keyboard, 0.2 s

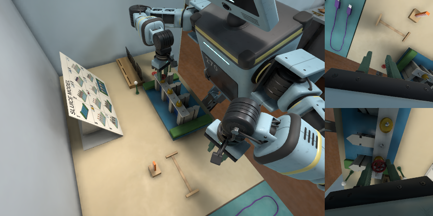R 9 601 673, 0 100 1, -66 1 -75, 36. L 184 524 219, 0 100 0, -66 0 75, 36. Base. Camera 757, 1 79 61, 100 -1 0

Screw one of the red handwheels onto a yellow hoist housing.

R> e2 z15
